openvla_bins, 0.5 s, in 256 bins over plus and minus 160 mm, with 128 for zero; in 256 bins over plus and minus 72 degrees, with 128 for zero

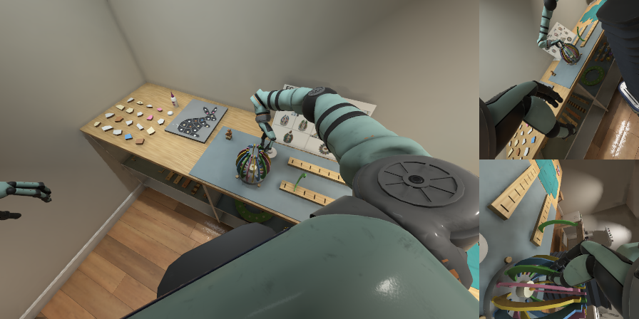R 108 -49 711, -28 79 55, 61 59 -53, 2, tips 12 30 105, 18 44 106, 3 45 105. L -497 111 379, 1 56 83, -71 59 -39, 46, tips 12 -10 104, 18 -69 106, 3 -69 106. Base. Head -25 55. Camera 709, 0 -57 -82

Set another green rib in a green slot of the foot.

128 127 128 128 128 128 33 128 125 128 128 131 128 128 133 129 128 128 128 128 128 128 147 128 128 128 128 128 128 128 128 128 128 128 128 128 128
